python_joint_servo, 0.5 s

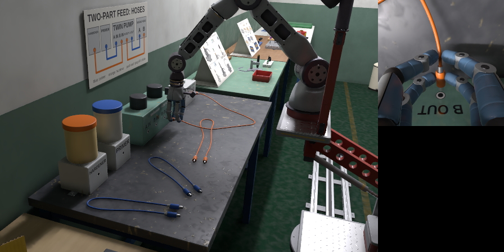R joints -21 42 100 1 38 -70, 810 204 56, 0 1 -100, -1 100 1, 3, tips 19 -10 146, 18 9 147, -18 13 148, -18 -14 147. Torso joints 430. Base. Camera 280 1584 654, 29 -87 -39, -94 -33 4
arm.servo_j([-0.360, 0.728, 1.752, 0.011, 0.663, -1.225])
arm.gripper.move(0.003)
arm.move_thumb(0.019, -0.010, 0.146)
arm.move_index(0.018, 0.009, 0.147)
arm.move_middle(-0.018, 0.013, 0.148)
arm.move_ring(-0.018, -0.014, 0.147)
torso.move(0.430)
base.move(0.000, 0.000, 0.000)

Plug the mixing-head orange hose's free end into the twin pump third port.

arm.servo_j([-0.358, 0.728, 1.747, -0.010, 0.635, -1.211])
arm.gripper.move(0.002)
arm.move_thumb(0.018, -0.010, 0.146)
arm.move_index(0.018, 0.009, 0.146)
arm.move_middle(-0.018, 0.009, 0.146)
arm.move_ring(-0.018, -0.010, 0.146)
